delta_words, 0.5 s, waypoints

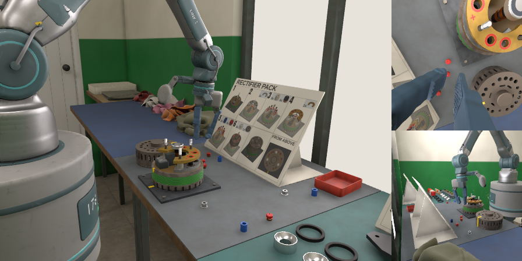R 11 289 965, -9 100 1, -99 -9 14, 20. Camera 399, 0 27 96, 100 0 0

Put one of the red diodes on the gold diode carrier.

R right 8 down 67 away 26 tipaway 1 ccw 10 tipright 1
